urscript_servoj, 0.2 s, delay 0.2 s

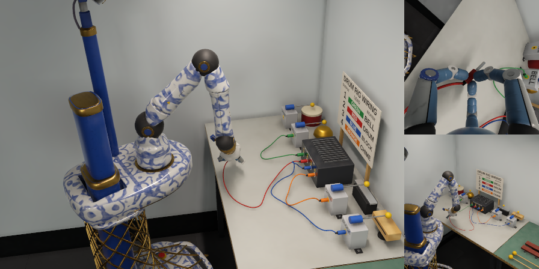R joints 32 37 -5 139 -88 -45 68, 406 -54 57, 46 48 -75, 88 -35 31, 12, tips 0 -15 132, 11 6 130, -13 8 132. Torso joints 536. Base. Camera -485 -1413 1188, 41 75 -53, 86 -51 -6
servoj([0.5590, 0.6417, -0.0956, 2.4302, -1.5277, -0.7792, 1.1921])
rq_move(233)
set_thumb([0.000, -0.015, 0.132])
set_index([0.011, 0.006, 0.130])
set_middle([-0.013, 0.008, 0.132])
set_torso([0.536])
set_base([0.000, 0.000, 0.0000])

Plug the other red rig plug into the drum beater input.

servoj([0.4935, 0.6661, 0.0012, 2.4836, -1.0191, -0.8300, 1.0593])
rq_move(255)
set_thumb([0.000, -0.011, 0.130])
set_index([0.008, 0.005, 0.129])
set_middle([-0.008, 0.004, 0.128])
set_base([0.000, 0.000, -0.0003])
